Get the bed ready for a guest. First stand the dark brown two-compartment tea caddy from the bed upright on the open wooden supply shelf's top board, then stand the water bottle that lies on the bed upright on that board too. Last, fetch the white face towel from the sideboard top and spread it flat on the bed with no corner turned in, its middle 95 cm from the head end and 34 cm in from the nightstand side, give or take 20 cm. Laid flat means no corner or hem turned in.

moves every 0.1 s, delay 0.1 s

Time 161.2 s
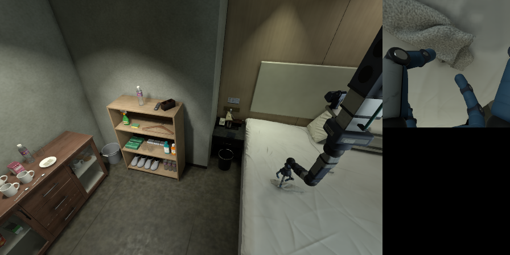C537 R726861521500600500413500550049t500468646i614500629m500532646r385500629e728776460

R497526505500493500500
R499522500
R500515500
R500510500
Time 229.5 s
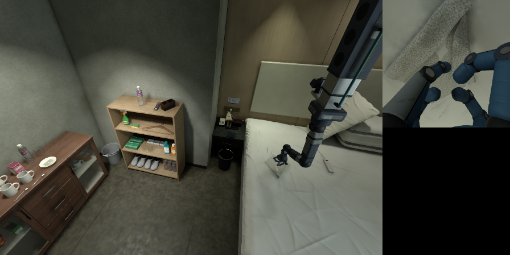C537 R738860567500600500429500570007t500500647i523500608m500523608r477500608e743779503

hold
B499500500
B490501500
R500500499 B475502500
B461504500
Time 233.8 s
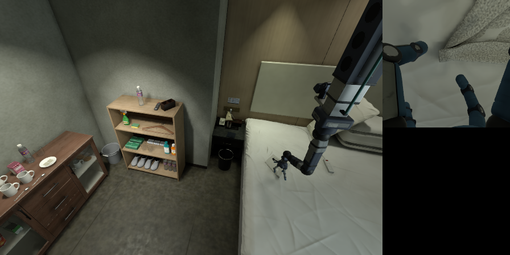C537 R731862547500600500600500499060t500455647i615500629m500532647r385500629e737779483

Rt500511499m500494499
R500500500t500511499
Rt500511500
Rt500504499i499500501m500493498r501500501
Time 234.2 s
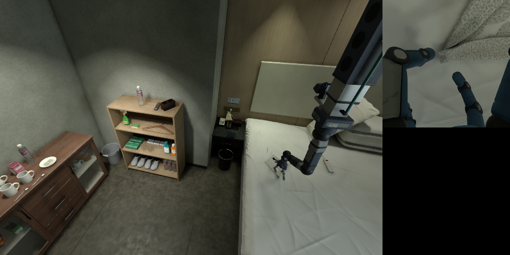C537 R731862547500600500600500497040t500469646i615500629m500525646r385500629e737779483

Rt500511495i496500504m500480491r504500503
R500501500500498500500t500510495
R499504500500495500500t500505498i498500502m500494497r501500501
R499508499500491500500t500495503i501500499m500512505r497500498
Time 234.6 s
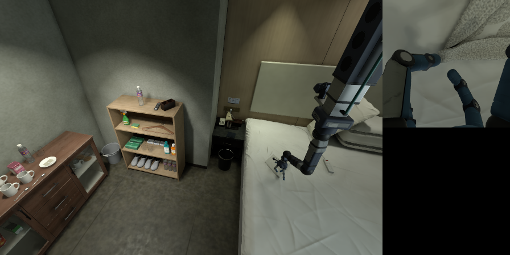C537 R731862547500600500600500499011t500481642i612500632m500508639r389500632e737779484

R499511499500487500500t500492504i503500497m500519507r497500497
R498513499500485500500t500494503
R498516499501486501500i503500497m500508503r498500498
R499518498500489501500r498500498
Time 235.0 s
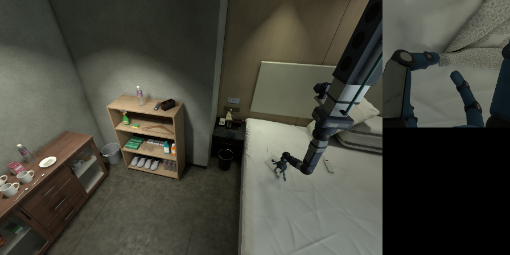C537 R730868546500600500598500519035t500474646i612500632m500525646r389500632e736779485

R500518498500494500500i504500496
R500515500r496500496
R500512499i503500497r496500496
R500508499
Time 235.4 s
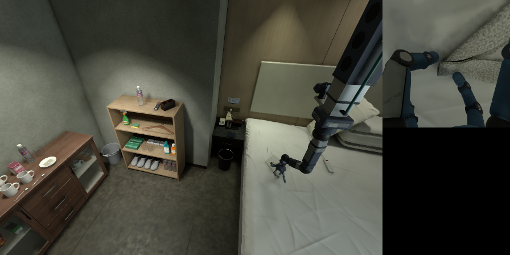C537 R730875546500600500596500527037t500473646i612500631m500526647r389500632e736780488

hold
Ri503500498
hold
Ri503500497
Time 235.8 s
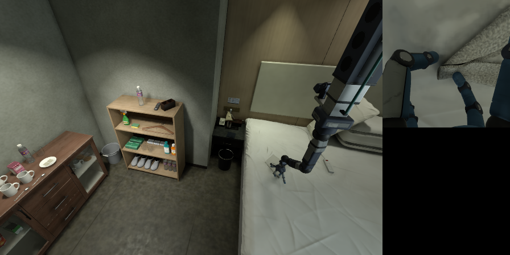C537 R730876546500600500596500527037t500473646i613500631m500526647r389500632e736780488

R500501500
Ri501500499
hold
hold
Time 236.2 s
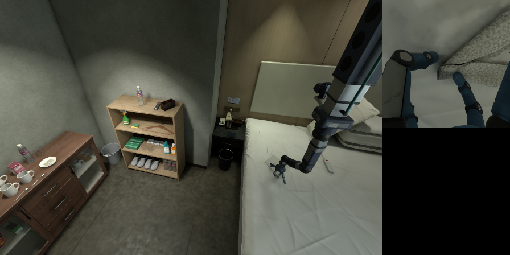C537 R730877546500600500596500527037t500473646i615500629m500526647r389500632e736780488

R500501500
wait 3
Rt500503500m500496500r497500497
Rt500505500m500494500
hold
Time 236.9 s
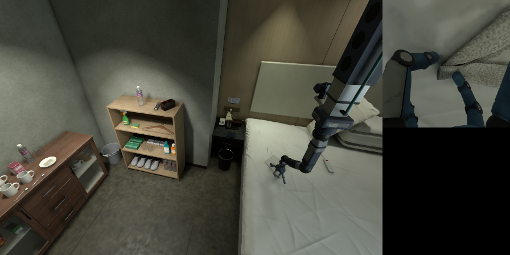C537 R730877546500600500596500527032t500476646i615500629m500524647r389500633e736780488

R500500500t500505500m500494500
Rt500504500m500494500r496500496
Rt500504500m500494500
Rt500505500m500494499
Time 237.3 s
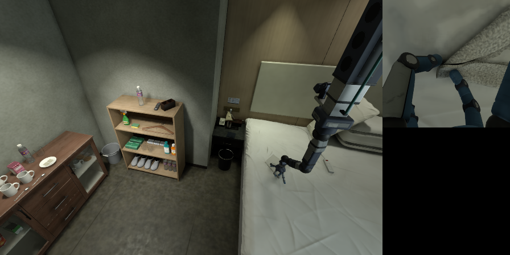C537 R730877546500600500596500527020t500481646i615500629m500517647r390500633e736780488

R500501500m500494499
Rt500505500m500494500
Rt500505500
R500501500t500505500m500495500
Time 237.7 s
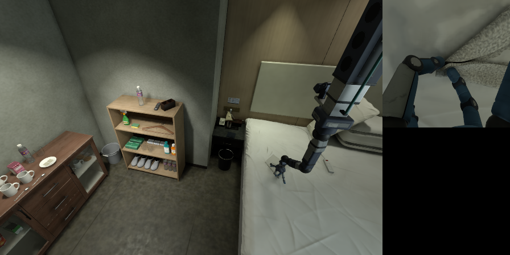C537 R730877546500600500596500526008t500487647i615500629m500511647r390500633e736780489

Rt500505500m500494500
Rt500505500
Rt500505500m500494500
Rt500507499m500492500
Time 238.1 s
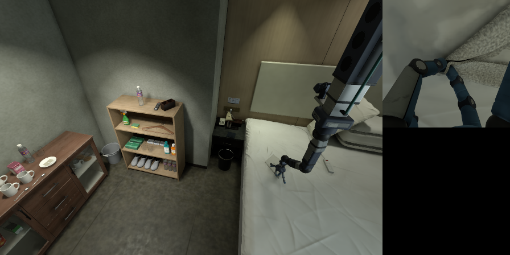C537 R730877546500600500596500526002t500490648i615500629m499508648r390500633e736780489

Rt500508496i499500501m501489494r496500496
R499502499t500520488i495500504m501473482r498500499
Rt500531479i494500505m501461468r502500501
R499501499t500532477i494500505m500458464r505500504
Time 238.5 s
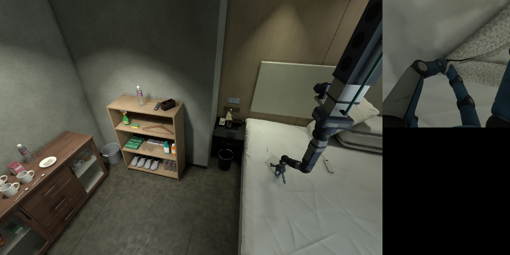C537 R730877546500600500596500527000t500491648i611500632m500507648r390500633e736780488

Ri494500505r506500505
Ri494500505r507500505
Ri493500505
Ri493500504r504500503
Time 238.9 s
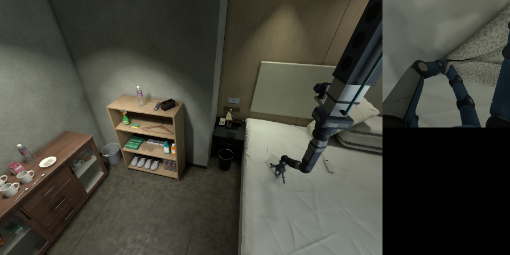C537 R730877546500600500596500527000t500492648i604500638m499506648r398500639e736780488

Ri494500504r505500503
R500498499i494500504
R501492498i493500504r502500501
R503487497i497500502r502500501
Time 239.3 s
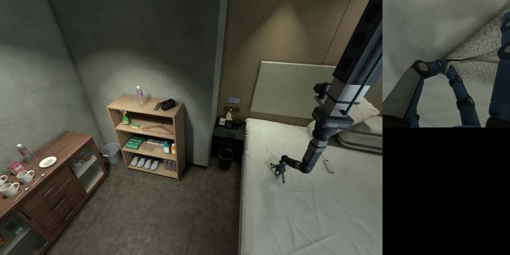C537 R730875546500600500596500527000t500492648i597500642m499506648r402500642e736780487

R507487492r502500501
R511488489i499500500
R512492487i500500499r503500501
R510495489
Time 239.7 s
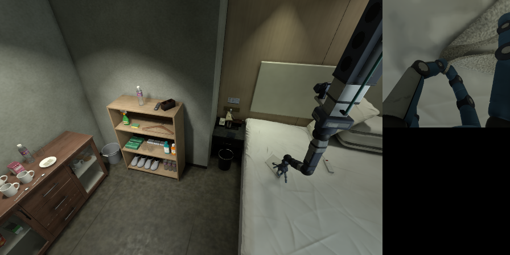C537 R734870541500600500596500526000t500492648i594500643m499506648r405500643e736779480

R505498494i497500501r503500501
Ri495500502r504500502
hold
Rr503500501
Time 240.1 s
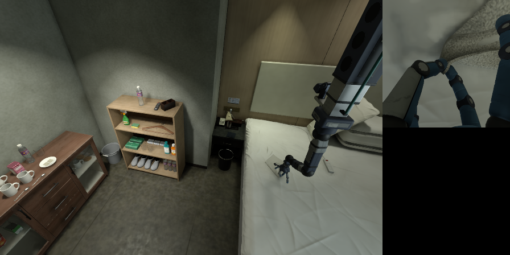C537 R736869540500600500596500527000t500492648i590500644m499506648r409500645e735779479

hold
hold
R507503496
R513506492
R516508489
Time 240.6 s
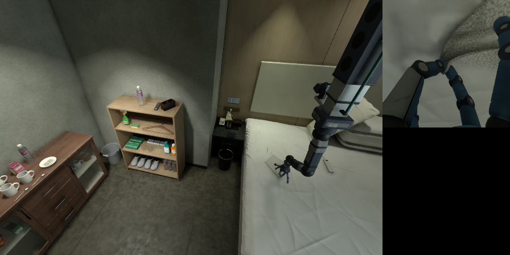C537 R739871538500600500596500527000t500492648i590500645m499506648r411500645e734778478

R516508488
R515508487
R512507487
R507504493
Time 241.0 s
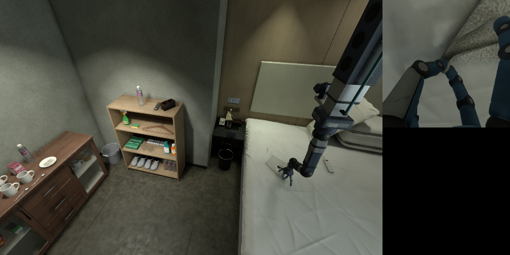C537 R745874533499600500596500527000t500492648i590500645m499506648r411500645e731778476

hold
hold
hold
hold
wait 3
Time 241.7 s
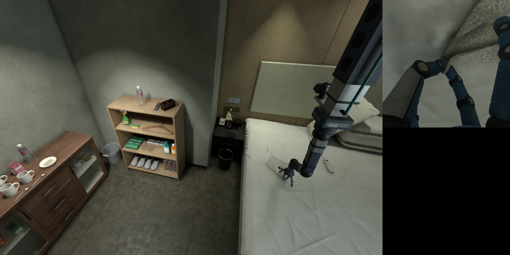C537 R745875532500600500596500527000t500492648i590500645m499506648r411500645e731778476

hold
hold
hold
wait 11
R501503499500501500500
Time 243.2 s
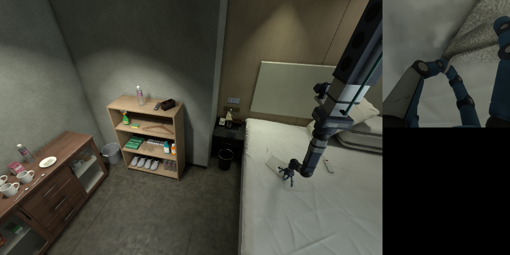C537 R745875532500600500596500527000t500492648i590500645m499506648r411500645e731778476

R502505498
R501504499500501500500
hold
hold
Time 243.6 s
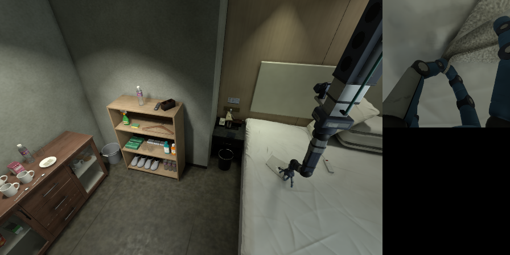C537 R746876532500600500597500525000t500492648i590500645m499506648r411500645e730778477

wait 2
Rt500527481i502500499m501463470r497500499
Rt500509491i510500495m501484486r489500494
Rt500487498i518500490m501511497r480500488
Rt500480500i517500489m500521499
Rt500479500i513500491m500524500r488500492
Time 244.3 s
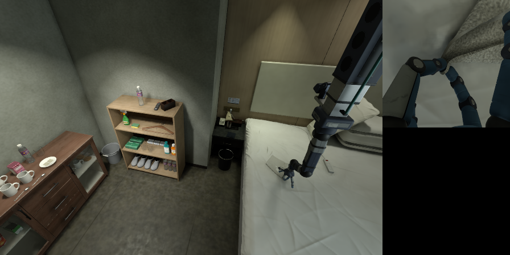C537 R746876532500600500597500525016t500482646i605500637m500513645r394500636e730778477

Rt500489501i510500492m500517502r492500494
Rt500497500m500507501r494500495
Rt500501500i503500497m500501501
R501499500
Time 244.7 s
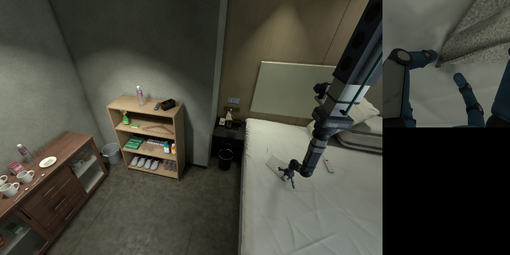C537 R746876532500600500597500525043t500471647i614500629m500529647r386500630e730778477

hold
R500496500
R500490500500501500500
R502482502500500500500
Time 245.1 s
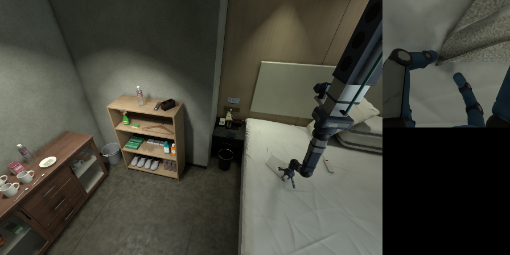C537 R746874532500600500597500525041t500471646i614500629m500529647r385500629e730778476

R505474506500499500500
R508475515500495500500
R511483528500489500500
R513490536500486500500
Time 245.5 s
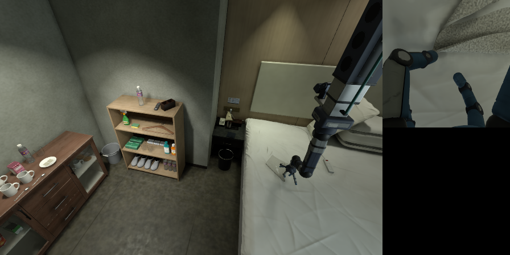C537 R749864538500600501594500533041t500471646i614500629m500529647r385500629e730778478

R513492535499486500500
R511493528499488500500
R508495521500492500500
R504497512500495500500
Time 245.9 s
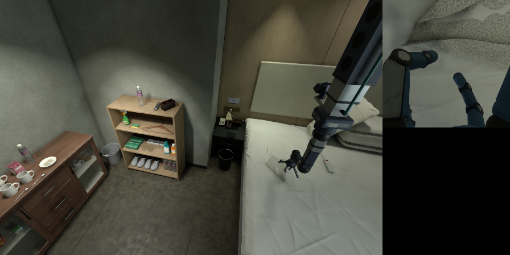C537 R754861551500600500587500549041t500471646i614500629m500529647r385500629e734780490

hold
hold
hold
hold
